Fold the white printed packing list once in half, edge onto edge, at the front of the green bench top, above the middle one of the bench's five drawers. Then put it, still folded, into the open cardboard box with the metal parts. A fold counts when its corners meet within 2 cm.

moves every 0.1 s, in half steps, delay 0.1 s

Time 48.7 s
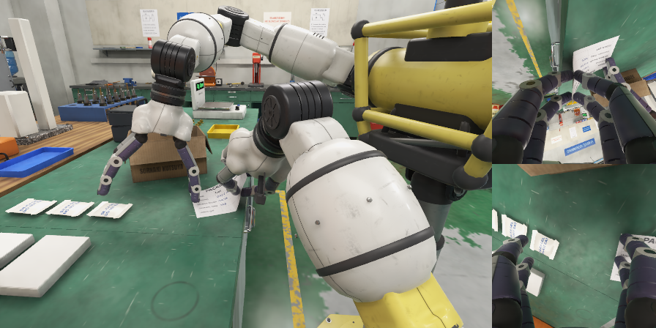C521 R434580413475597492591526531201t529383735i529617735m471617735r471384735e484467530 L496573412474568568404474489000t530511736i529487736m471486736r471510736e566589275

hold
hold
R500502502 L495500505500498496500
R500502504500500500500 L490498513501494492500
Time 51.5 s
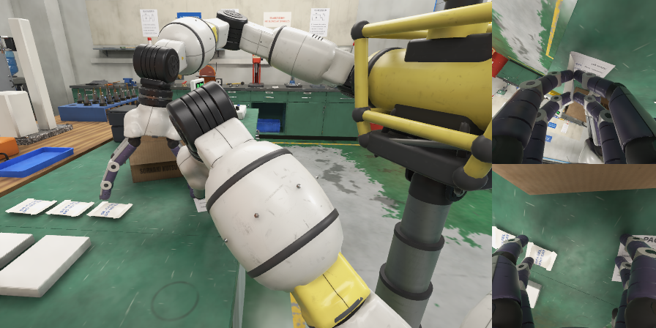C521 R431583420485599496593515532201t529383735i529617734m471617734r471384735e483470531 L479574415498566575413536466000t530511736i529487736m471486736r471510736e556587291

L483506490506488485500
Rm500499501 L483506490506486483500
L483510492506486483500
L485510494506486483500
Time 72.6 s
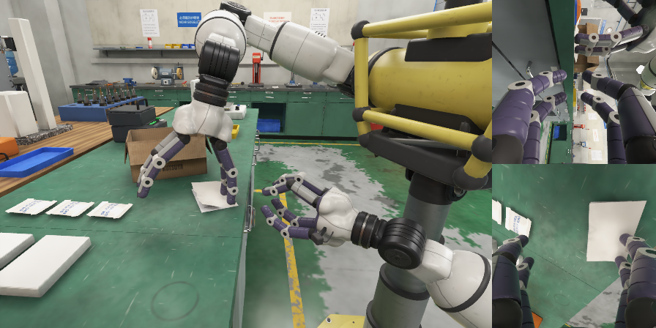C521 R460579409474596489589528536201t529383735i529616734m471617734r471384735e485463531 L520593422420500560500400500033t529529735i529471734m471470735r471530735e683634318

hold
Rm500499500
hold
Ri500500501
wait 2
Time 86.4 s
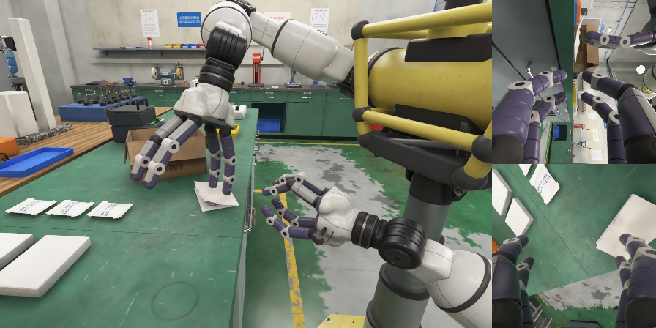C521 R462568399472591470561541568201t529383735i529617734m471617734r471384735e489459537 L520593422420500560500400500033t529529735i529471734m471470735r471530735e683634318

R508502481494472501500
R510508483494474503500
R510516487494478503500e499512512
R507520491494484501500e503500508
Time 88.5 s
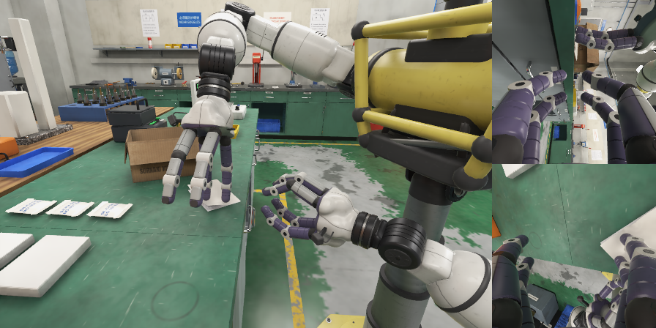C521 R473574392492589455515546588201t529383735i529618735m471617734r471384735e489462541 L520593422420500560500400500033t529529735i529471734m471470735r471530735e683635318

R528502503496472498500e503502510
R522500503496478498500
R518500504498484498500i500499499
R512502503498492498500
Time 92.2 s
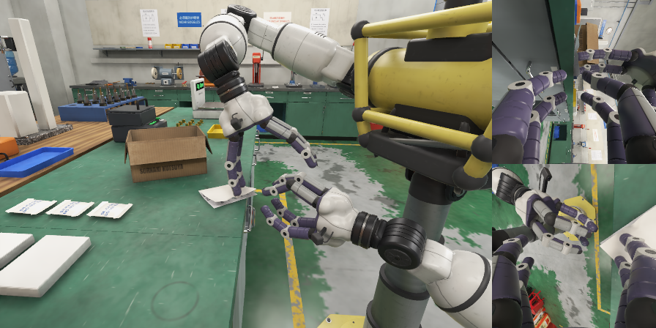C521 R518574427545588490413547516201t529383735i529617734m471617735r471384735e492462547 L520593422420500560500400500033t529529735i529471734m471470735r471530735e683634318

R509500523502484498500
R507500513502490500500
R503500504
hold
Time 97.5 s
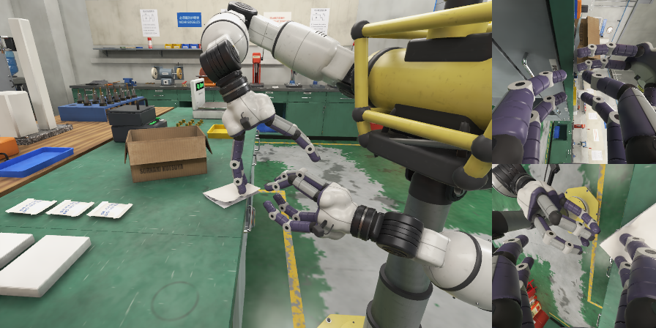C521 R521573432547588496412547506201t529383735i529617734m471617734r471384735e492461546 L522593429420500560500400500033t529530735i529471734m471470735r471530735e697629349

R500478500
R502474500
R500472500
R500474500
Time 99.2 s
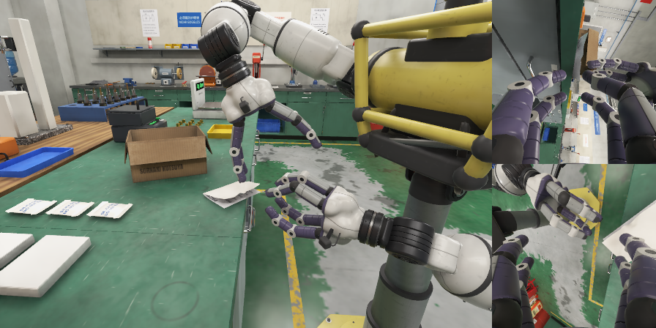C521 R521563432548588496412548506201t529383735i529617734m471617734r471384735e495457548 L522592420418500557492401488035t529530735i529470735m471470735r471531735e701627350

L498500498528498481500
L498502502528498481500
L498502502528498481500i500499500m500499500
L498498502529500479500
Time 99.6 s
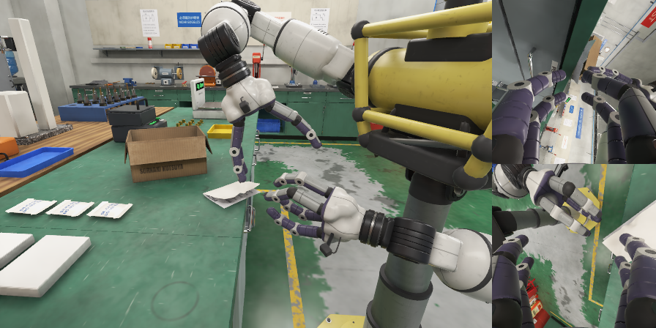C521 R521563432548588496412548506201t529383735i529617734m471617734r471384735e495457548 L522592420417500556479408468037t529531735i529469735m471469735r471531735e704623359

L498500502529500479500
L498500502529500479500
L498500502529500479500t500501500i500499500m500499500r500501500
L500500500529500479500
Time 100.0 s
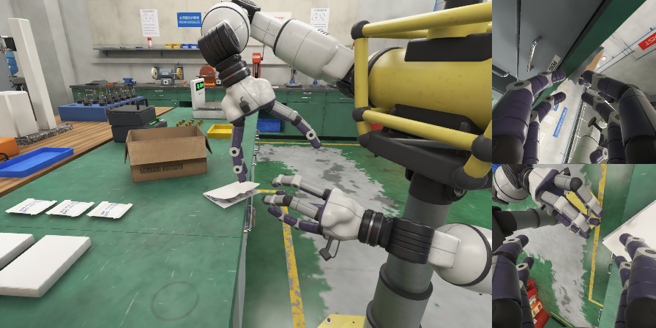C521 R521563432548588496412548506201t529383735i529617734m471617734r471384735e495457548 L522591420417500556465421449038t529531735i529468735m471468735r471531735e705619370

L500500500529500479500
L500500502529500479500e502484534
L498500502529498479500t500501500i500499500r500501500e500494514
L498498500531498480500e500500502
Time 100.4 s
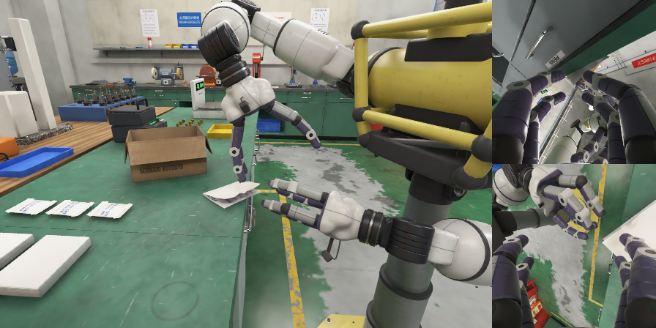C521 R521563432548588496412548506201t529383735i529617734m471617734r471384735e495457548 L521591420417500556454441434039t529532735i529467735m471467735r471532735e706615379

L498498500531500480500e497506490
L500500500529500479500e498508486
L500500500531500480500t500501500i500499500m500499500r500501500e497506490
L500500502531500480500e499504494
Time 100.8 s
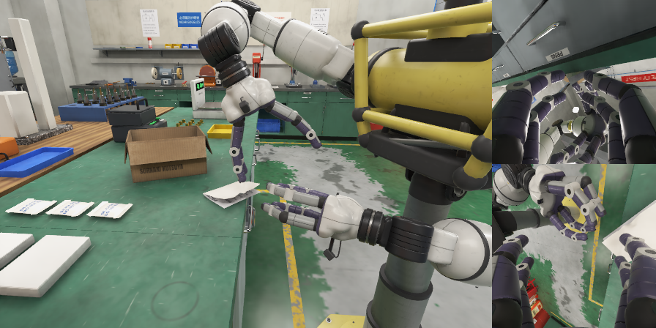C521 R521563432548588496412548506201t529383735i529617734m471617734r471384735e495457548 L521591420417501556447466422041t529533735i529467735m471467735r471533735e706616379

L498500502531500480500e499496510
L498500500531500480500e500498504
R494500499 L500500500531500480500m500499500e500500500
R481502494 L498500500531500480500e499504492
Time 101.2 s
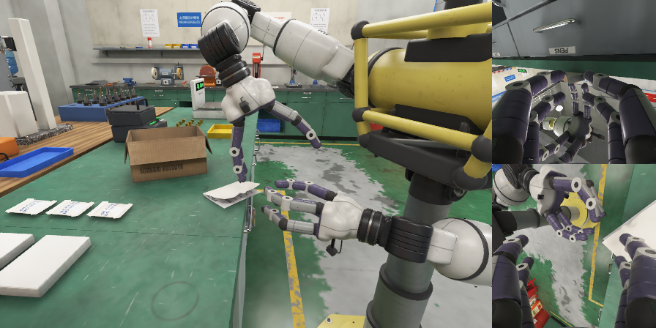C521 R521563432548588496412548506201t529383735i529617734m471617734r471384735e495457547 L521591420417500556444494417042t529534735i529466735m471466735r471534735e706616379

R471504492 L498500502528500481500e498502496
R467506492 L498500502528500481500e497506492
R465508492 L500500500531500480500t500501500i500499500r500501500e498502498
R467510492 L500500500531500480500e499496510
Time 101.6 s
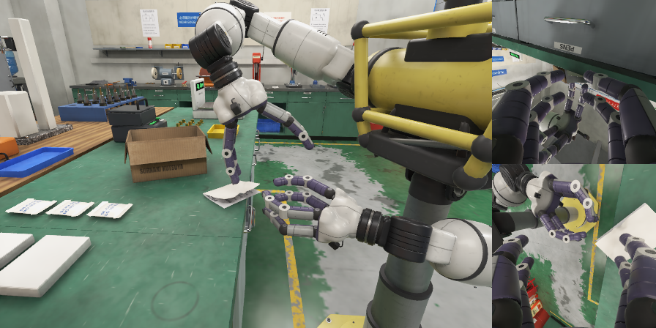C521 R515564431548588496413548506201t529383735i529617734m471617734r471384735e493458546 L520591420417500556445521419042t529534735i529466735m471466735r471534735e705616379

R471512492 L500500500531500480500e499496506
R477516493 L500500502531500480500e498502496
R483518494 L500500500529500479500t500501500i500499500m500499500r500501500e497506492
R486518498 L500498500529500479500e497506492
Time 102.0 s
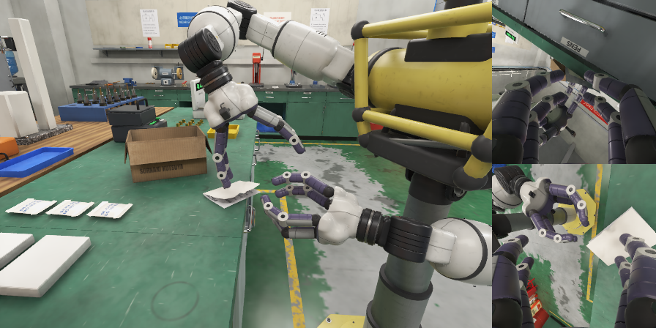C521 R509567429548588496413548506201t529383735i529617734m471617734r471384735e491460543 L520591420417500556451548427044t529535735i529465735m471466735r471535735e705616379

R492518501 L498498500530500482500e497504492
R498520500 L498500500530500482500e497504492
R502522500 L498502500528500481500t500501500i500499500m500499500r500501500e498498504
R502524502 L500500500529500479500e498494514
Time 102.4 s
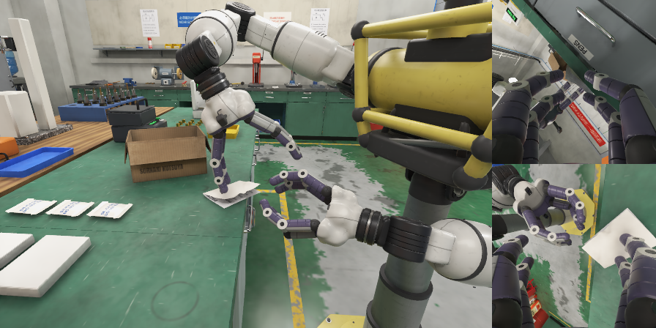C521 R507571429548588496413548506201t529383735i529617734m471617734r471384735e490462542 L520591420417500556460570441046t529536735i529464735m471465735r471535735e705616378

R502518502500498502500 L500498502529500479500e499496508
R504510500500496502500 L500500502528500481500e498502498
R510504499500492500500 L498500502528500481500m500499499r500501499e497506492
R514502504500488498500 L498502500528500481500e497506490
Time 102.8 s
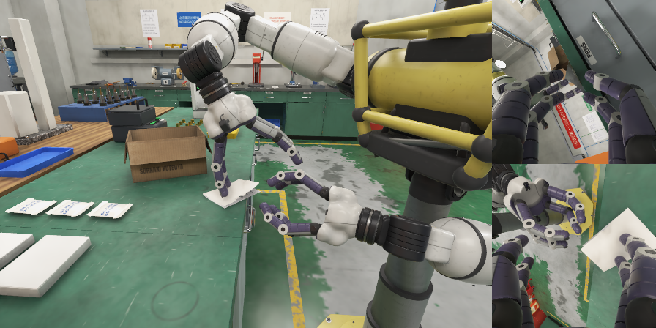C521 R508574429546589497411546504201t529383735i529617734m471617734r471384735e489462541 L520591421417500556471586458047t529536735i529463735m471464735r471536735e705616380

R517500506500486496500 L498500500528500481500e497506490
R522500505500486496500 L500500502528500481500e497506490
R522500505500486498500 L500498502528500481500t500501499i500499499m500499500e498500504
R519500506500486498500 L498500500528500481500e499494512
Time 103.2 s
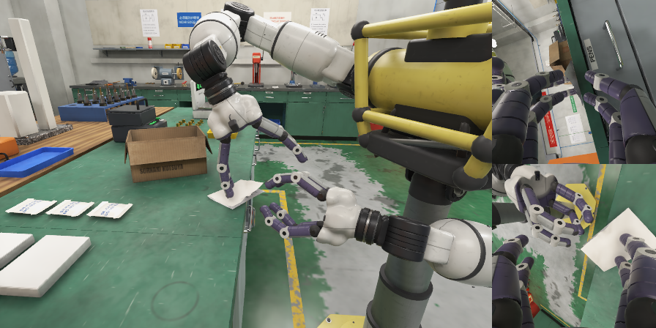C521 R512574430547588502412547495201t529383735i529617734m471617734r471384735e489462539 L519591421417500556485596478047t529536735i529463735m471463734r471537734e704617378

R516500504500488498500 L500500500526500483500t500501500i500499500e500498504
R512502501500490498500 L500500502526500483500e499504492
R508500501500494498500 L500500502520500486500e499504490
R504500500 L500500500509500493500e499502494
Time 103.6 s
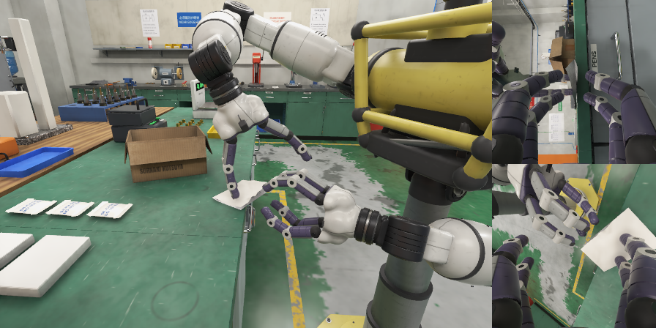C521 R515574431546589506412546488201t529383735i529617734m471617734r471384735e488462537 L519591421417500556498600498050t529538735i529462735m471463734r471537734e704616379

Le498502496
hold
hold
hold
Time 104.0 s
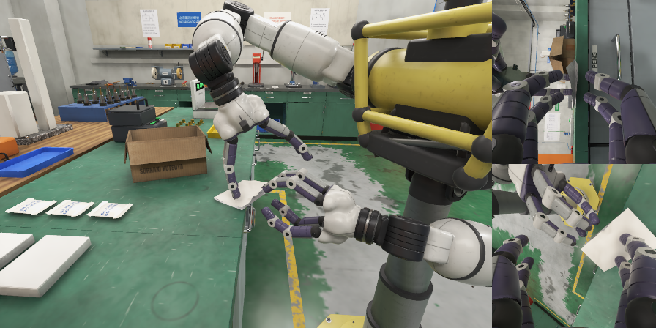C521 R515574431546588506413547488201t529383735i529617734m471617734r471384735e488462537 L519591421417500556500600500050t529538735i529462735m471463734r471537734e704617379

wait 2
L491500505
L483498510
L478498515
L476498517e472512499
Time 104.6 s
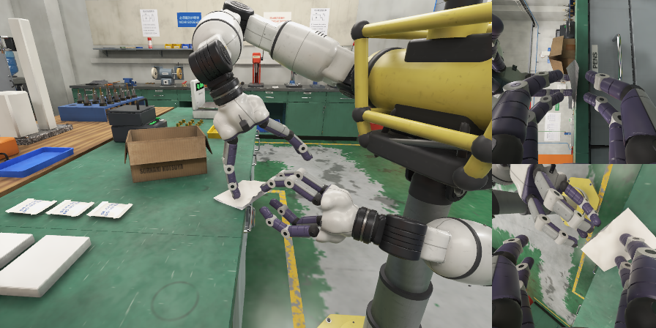C521 R515574431547588506413547487201t529383735i529617734m471617734r471384735e488462537 L518591422417500556500600500050t529538735i529462735m471463734r471537734e702617380

L476498517e470522480
R500502500 L474498515e469518488
L478498515
L480498514t500495500i500505500m500505500r500496500
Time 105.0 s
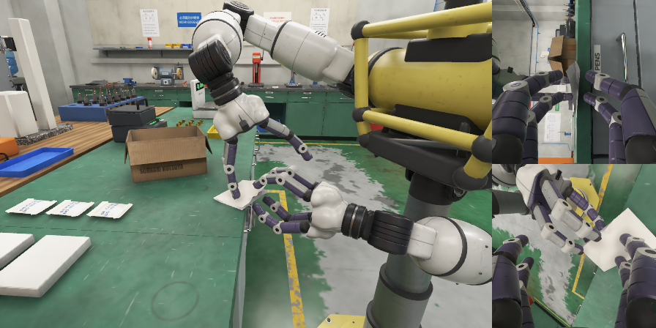C521 R515574431546588506413547488201t529383735i529617734m471617734r471384735e488462537 L512590425417500556500600500050t529538735i529462735m471463734r471537734e696620379

Rm500500501 L489502509t500497499i500504499m500503499r500497499
L496504503t500496500i500505500m500504500r500496500
L500506500t500495500i500505500m500504500r500496500
Rm500501500 L500506500t500490501i500510501m500509501r500491501
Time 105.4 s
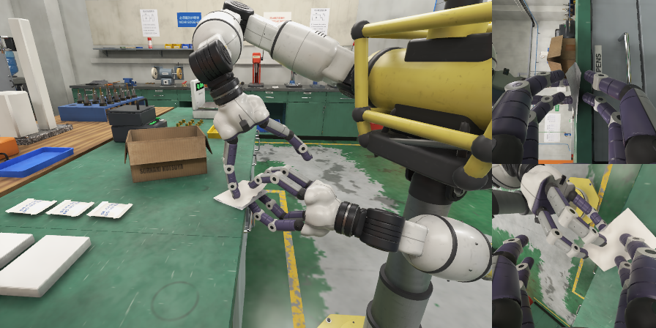C521 R515574431546588506412547488201t529383735i529617734m471616735r471384735e488462537 L509591428417500556500600500042t529534734i529466734m471466734r471534734e693620381

L500508500t500489500i500511500m500511500r500489500
Rm500501499 L500506500t500499500i500503500m500502500r500498500
L502504498t500495498i500508497m500507498r500493498
L500504500t500495500i500506500m500505500r500496500
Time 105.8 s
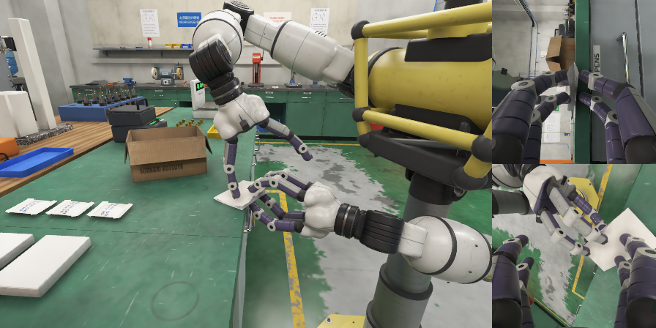C521 R515574431546589506412546487201t529383735i529617734m471616735r471384735e488462537 L509592427417500556500600500022t529524735i529476735m471475734r471525734e694621380

Rm500501499 Lt500496500i500504500m500504500
Rm500501499 L500502500t500497501i500503501m500503501r500497501
Lt500497500i500503500m500504500r500496500
Lt500496500i500505500r500496500
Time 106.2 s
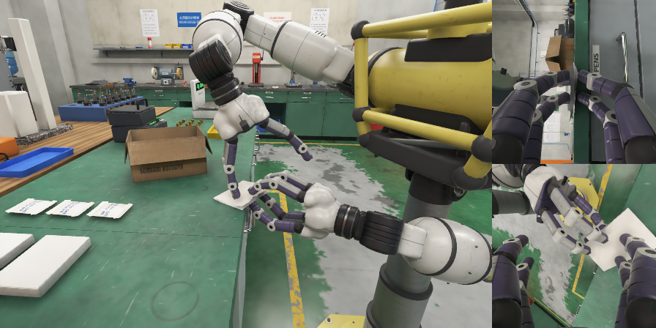C521 R515574431546588506412547487201t529383735i529617734m471616734r471384735e488462537 L509593427417500556500600500014t529520734i529481734m471479734r471521734e694621379

Lt500495500i500505500m500505500r500495500
Rm500501500 Lt500496500i500505500m500504500r500496500
Lt500496500i500505500m500504500r500496500
Lt500495500i500505500m500505500r500495500
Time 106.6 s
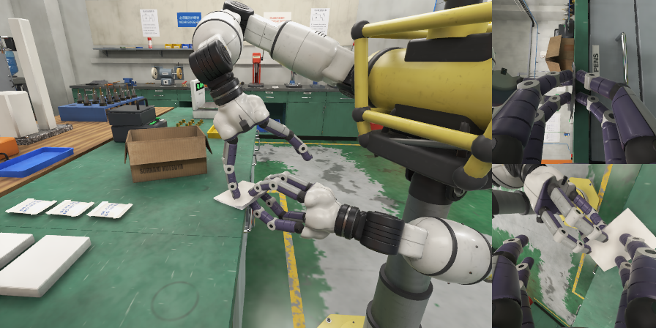C521 R515574431546588506412547487201t529383735i529617734m471617734r471384735e488462537 L510593427417500556500600500003t529514734i529486735m471484734r471516734e694621379

Li500505500
Lt500495500i500506500m500504500r500495500
Lt500498499i500502499m500505500r500495500
Lm500506500r500494500
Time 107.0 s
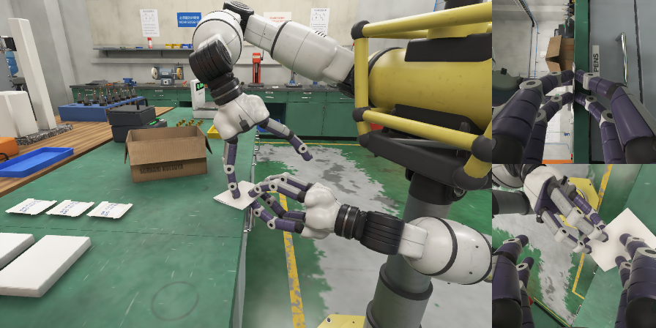C521 R515574431546588506412547488201t529383735i529617734m471617734r471384735e488462537 L510593427417500556500600500000t529513736i529488736m471487735r471513735e694621379

Lm500503499r500497499
Lt500493498i500509497m500507497r500493497
Lt500490497i500514495m500511494r500488494
Lt500488495i500518493m500515493r500485493
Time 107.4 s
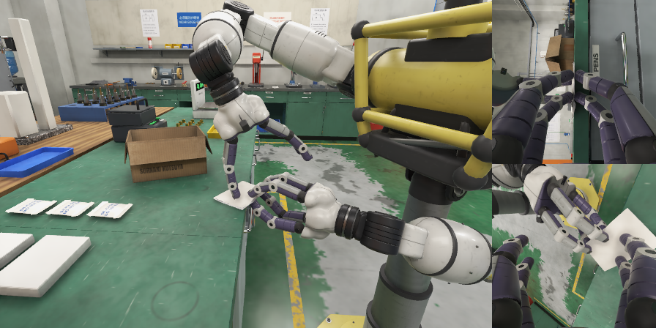C521 R515574431546588506412547488201t529383735i529617734m471617734r471384735e488462537 L510593427417500556500600500000t529512735i529487736m471487736r471512736e694621380

Ri500501500m500499500
Rm500499501
R502486502
R502464504 Li500517493
R499446506m500499500e510486513
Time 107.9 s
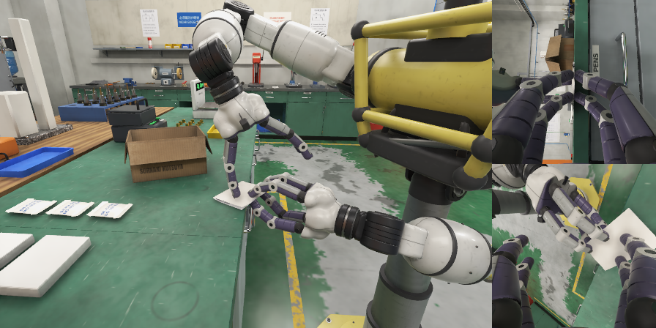C521 R515572432547588506413547488201t529383735i529618734m471617735r471384735e488461538 L510593427417500556500600500000t529512736i529488736m471487736r471512736e694621380

R497440506i500499500e512484514
R494440519e517484522
R491442539
R484446565 L500488502500502500500
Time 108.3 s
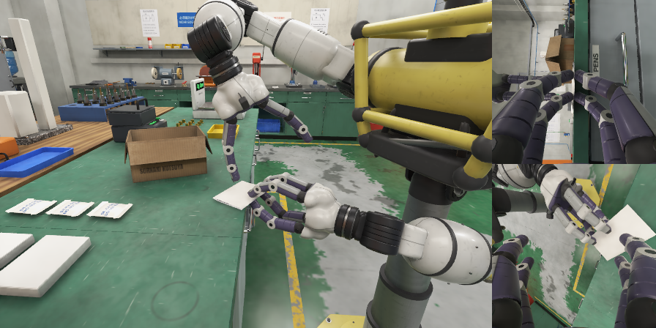C521 R514559435546588505412547487201t529383735i529617735m471616735r471384735e492457542 L510593427417500556500600500000t529512736i529488736m471487736r471512736e694621379

R478448584 L498472504498504500500
R473454591 L496462503496506500500e473508505
R473460593 L495460505496506500500e464520482
R475468588e539500561 L492462501494506499500e458524477
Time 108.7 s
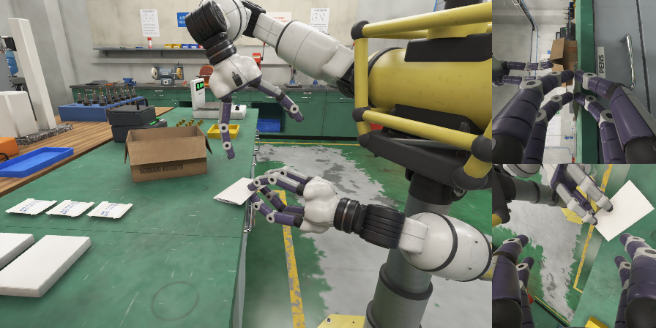C521 R510549452547588504412547487201t529383735i529616735m471616735r471384735e500457559 L509587428419501559500600498000t529512736i529488736m471487736r471512736e691621380

R479476586e542486549 L488462499492506503500e455518491
R484480585 L480458496489506505500e440524483
R486486579 L471460492487506505500e422536460
R486492569 L463466489485506506500e413536453
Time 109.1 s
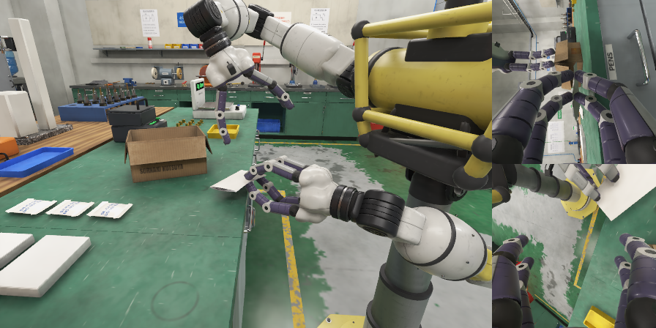C521 R506543470547588503413547487201t529383735i529616735m471616735r471384735e510458574 L506579428422504562498600492000t529512736i529488736m471487736r471512736e681626377

R489496561 L461470487485506506500e412528463
R495498540 L467478488483506508500e423520471
L469482488478504511500e427518467
R500500502 L471484490474504513500e432516462
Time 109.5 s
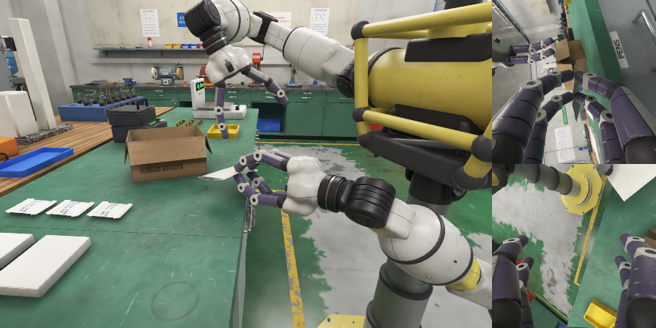C521 R504542481547588504413547487201t529383735i529617735m471616735r471384735e516462583 L499573426425508565492598479000t529512736i529488736m471487736r471512736e662632369

L473486491474504513500
L473486491474504515500
R500502502 L473488491472504515500
L475488491472504515500
